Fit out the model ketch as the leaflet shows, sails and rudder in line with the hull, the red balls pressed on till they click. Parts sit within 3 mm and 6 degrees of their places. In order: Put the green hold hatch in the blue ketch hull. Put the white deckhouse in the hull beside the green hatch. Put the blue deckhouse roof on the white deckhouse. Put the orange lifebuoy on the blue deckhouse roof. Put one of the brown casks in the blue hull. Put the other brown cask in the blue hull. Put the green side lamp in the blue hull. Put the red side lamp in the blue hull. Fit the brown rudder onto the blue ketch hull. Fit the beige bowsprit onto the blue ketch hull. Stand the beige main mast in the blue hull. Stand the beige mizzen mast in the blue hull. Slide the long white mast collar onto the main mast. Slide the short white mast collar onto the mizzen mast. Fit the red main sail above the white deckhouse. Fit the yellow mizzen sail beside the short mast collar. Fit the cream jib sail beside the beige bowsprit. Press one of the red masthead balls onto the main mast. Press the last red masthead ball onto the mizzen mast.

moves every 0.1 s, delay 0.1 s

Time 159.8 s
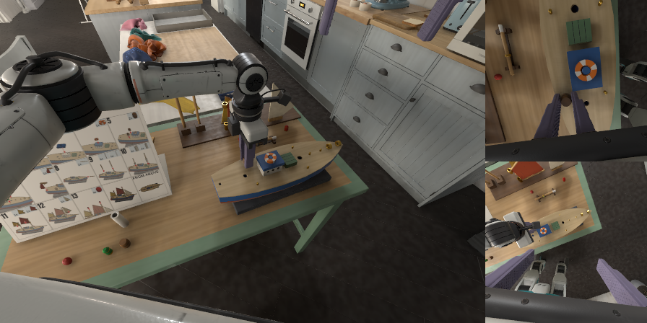C551 R545529334500600499599500484128e583495278 L501617345502600500537500407022e432542314 E509551

hold
L500502500500501500515
L500502500500501500514
hold
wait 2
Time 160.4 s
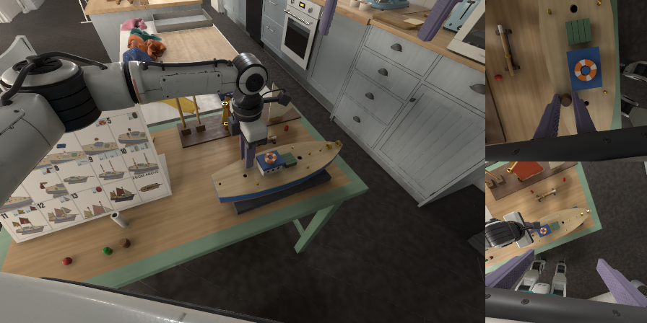C551 R545529334500600499599500484128e583495278 L501618345502600500536500407036e432542314 E509551

hold
hold
hold
L500489500
L498478500500499500500
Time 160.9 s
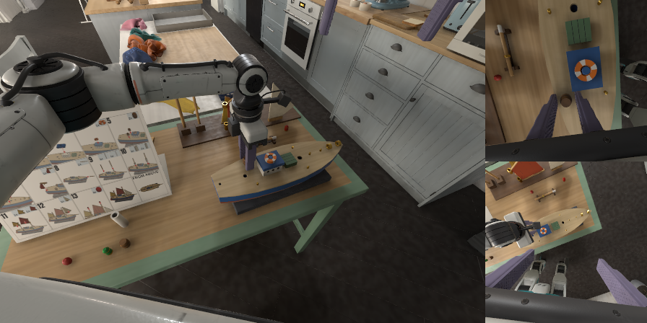C551 R545529334500600499599500484128e583495278 L501616345502600500536500407036e432541314 E509551

L491474496500498500500
L481477491499496500500
L469486486500494500500
L460497481500492500500e456495491
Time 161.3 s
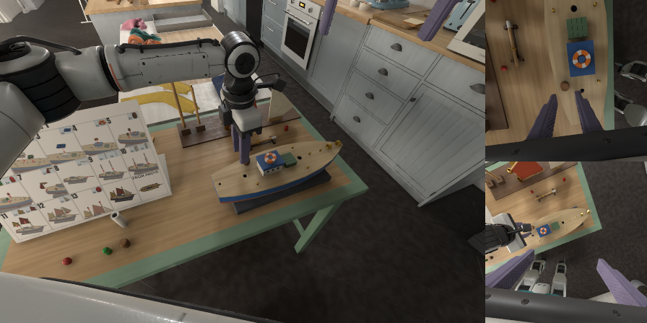C551 R545529334500600499599500484128e583495278 L493607341502600501542500409036e422537313 E509551

L456502479499491500500
L455503479499490500500
L456504479499490500500
L457504479499491501500
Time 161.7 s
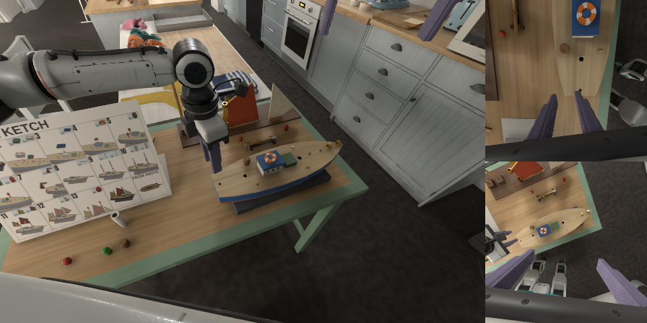C551 R545529334500600499599500484128e583495278 L474608332502600501554500416036e402537306 E509551

L456507477499492501500
L456510476499492500500
L457513475499491500500e463501469
L459515475499491501500
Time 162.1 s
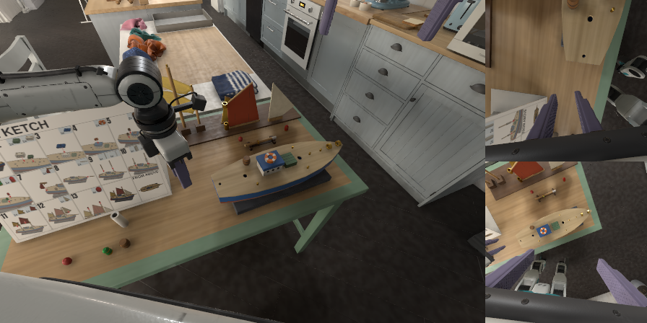C551 R545529334500600499599500484128e583495278 L455612322502600501565499424036e384538293 E509551

L461514475499492501500
L461513474499493500500
L460514474500493500500
L461515475500493500500
